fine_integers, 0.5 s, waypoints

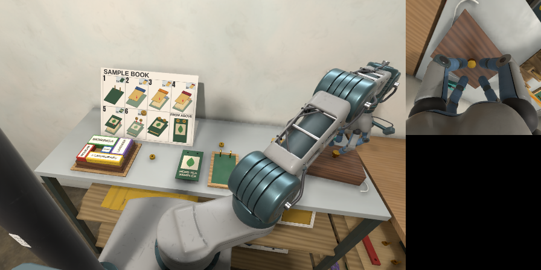R 524 -478 121, -1 1 -100, 9 100 1, 42, tips 0 -30 158, 31 0 158, 0 31 158, -30 0 158. Base. Camera -159 -60 662, 75 12 -65, 18 -98 3
52412,-47819,12150,-1366,-31311,-85,4178,0,-3022,15774,3057,0,15778,0,3055,15755,-3048,0,15775,0,0,0

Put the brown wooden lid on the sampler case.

52671,-48359,7291,-1400,-31415,-6,4104,0,-3016,15776,3046,0,15783,0,3061,15785,-3037,0,15779,19,1,-1
